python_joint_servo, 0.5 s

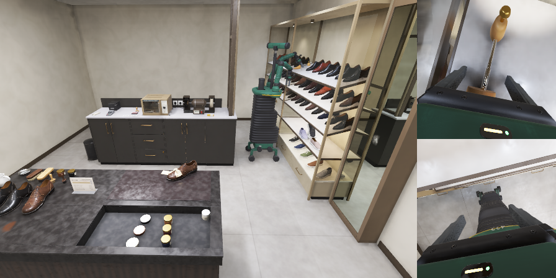R joints -14 0 27 114 0 66 42, 311 24 1381, 0 0 -100, 0 -100 0, 110. L joints 21 12 16 58 1 72 -6, 595 263 1656, 62 1 -79, 1 -100 0, 98. Torso joints 927. Base. Camera -992 -3576 2045, -1 91 -43, 100 1 0
right.servo_j([-0.252, 0.003, 0.472, 1.992, -0.003, 1.148, 0.725])
right.gripper.move(0.110)
left.servo_j([0.368, 0.211, 0.271, 1.018, 0.014, 1.257, -0.107])
left.gripper.move(0.098)
torso.move(0.927)
base.move(0.000, 0.000, 0.000)

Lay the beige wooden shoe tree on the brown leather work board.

right.servo_j([-0.252, 0.001, 0.473, 1.993, -0.001, 1.149, 0.725])
left.servo_j([0.301, 0.382, 0.272, 0.726, -0.055, 1.454, -0.082])
